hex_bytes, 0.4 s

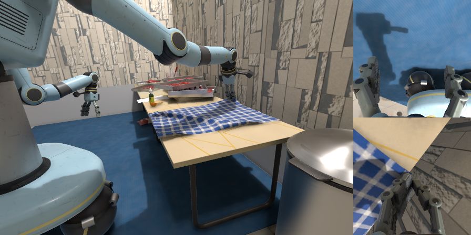R 273 213 913, 23 89 39, 42 -45 79, 2. L -531 300 1001, -11 97 -21, 88 0 -48, 104. Camera 582, -2 32 95, 100 7 0

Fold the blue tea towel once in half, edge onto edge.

82D7E98917807D57FFFFF800800800800800800000
